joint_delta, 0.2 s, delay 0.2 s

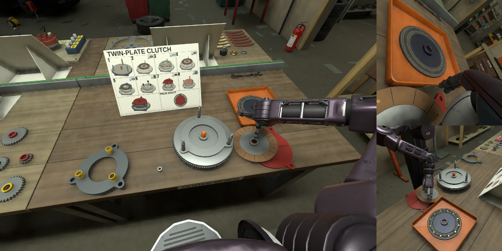R joints 100 70 -131 110 42 -74 106, 434 -408 917, -11 -11 -99, 64 -77 2, 81, tips 13 -11 103, 20 89 104, 5 90 105, -8 34 55, -18 33 50. Torso joints 721. Base. Head -13 52. Camera 124 -21 1435, 60 -14 -79, -23 -97 0

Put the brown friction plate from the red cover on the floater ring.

R474493496480483525515500t500500500i500500500m500500500r500500500l500500500 T497 B500500500
